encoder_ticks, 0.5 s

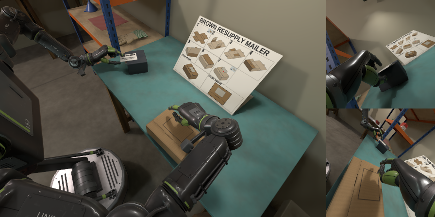R joints 82 44 -79 61 136 -78 -79, 553 -204 94, 1 30 -95, 0 95 30, 0, tips 33 78 94, 29 110 122, 6 40 64, -10 38 59, -22 38 54. L joints 82 82 -125 122 -73 -54 146, 479 300 77, 85 -22 -48, -47 11 -88, 21, tips 15 -21 124, 15 -72 126, 6 -44 75, -10 -40 66, -21 -39 60. Torso joints 355. Base. Camera 334 -435 591, 30 51 -80, 88 -48 3
2983,2551,1145,2746,3592,1166,1146,0,33,78,94,29,110,122,6,40,64,-10,38,59,-22,38,54,2985,2985,625,3432,1212,1436,3705,21,15,-21,124,15,-72,126,6,-44,75,-10,-40,66,-21,-39,60,355,0,0,2048

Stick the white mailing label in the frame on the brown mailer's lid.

2983,2552,1145,2748,3592,1166,1147,0,32,78,95,29,110,122,5,40,64,-10,38,59,-22,38,54,2950,2964,672,3414,1229,1443,3699,20,15,-24,124,15,-69,126,6,-44,75,-10,-40,67,-21,-39,60,354,0,0,2048
